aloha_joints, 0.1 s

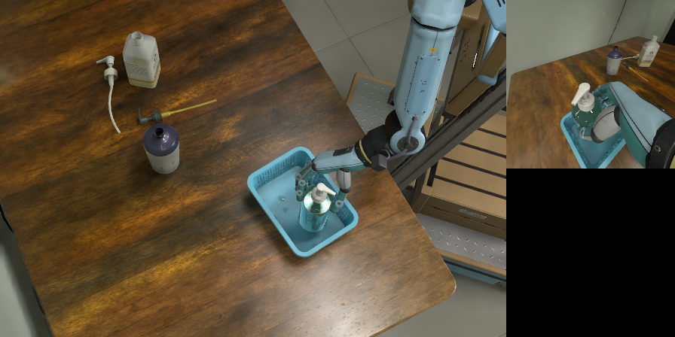R joints -79 36 11 122 -109 46 -158, 359 536 161, 3 62 -78, 100 -6 0, 56, tips 16 13 124, 21 84 125, 4 83 125, -12 78 122, -28 80 110. Torso joints 623. Camera 350 1121 1591, 10 -39 -91, -95 -32 3
[-1.379, 0.629, 0.195, 2.125, -1.904, 0.802, -2.753, 0.58, 0.016, 0.013, 0.124, 0.021, 0.084, 0.125, 0.004, 0.083, 0.125, -0.012, 0.078, 0.122, -0.028, 0.080, 0.110, 0.623]

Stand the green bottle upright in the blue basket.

[-1.365, 0.718, 0.213, 2.115, -2.001, 0.836, -2.662, 0.43, 0.018, 0.036, 0.120, 0.020, 0.068, 0.123, 0.004, 0.076, 0.124, -0.012, 0.078, 0.122, -0.028, 0.080, 0.110, 0.624]
